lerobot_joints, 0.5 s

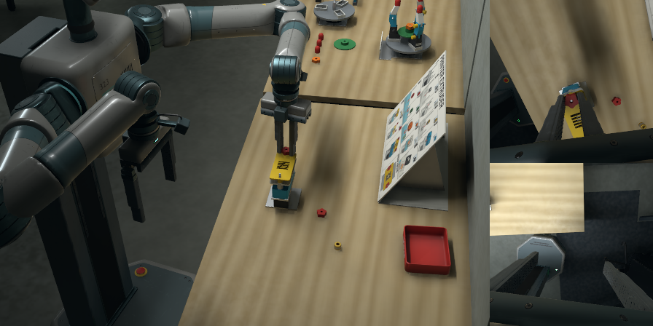R joints 114 63 -83 130 -62 104 -108, 396 -301 363, 0 0 -100, 0 -100 0, 128. L joints 80 45 -81 122 85 -95 165, 499 209 141, 0 0 -100, 100 -3 0, 25. Torso joints 760. Base. Camera 1051 -1222 1333, -34 70 -63, 92 40 -5
{"right_j1.pos": 114.4, "right_j2.pos": 63.0, "right_j3.pos": -82.9, "right_j4.pos": 130.5, "right_j5.pos": -62.0, "right_j6.pos": 103.8, "right_j7.pos": -108.2, "right_grip.pos": 100, "left_j1.pos": 79.7, "left_j2.pos": 45.1, "left_j3.pos": -81.3, "left_j4.pos": 121.9, "left_j5.pos": 84.7, "left_j6.pos": -95.2, "left_j7.pos": 164.5, "left_grip.pos": 20, "t1.pos": 759.8, "forward.pos": 0.0, "left.pos": 0.0, "turn_left.pos": 0.0}

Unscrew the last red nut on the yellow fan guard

{"right_j1.pos": 114.4, "right_j2.pos": 63.0, "right_j3.pos": -82.8, "right_j4.pos": 130.5, "right_j5.pos": -62.0, "right_j6.pos": 103.8, "right_j7.pos": -108.2, "right_grip.pos": 100, "left_j1.pos": 79.6, "left_j2.pos": 45.2, "left_j3.pos": -81.3, "left_j4.pos": 122.0, "left_j5.pos": 84.5, "left_j6.pos": -95.1, "left_j7.pos": 164.6, "left_grip.pos": 31, "t1.pos": 759.8, "forward.pos": 0.1, "left.pos": 0.0, "turn_left.pos": 0.0}
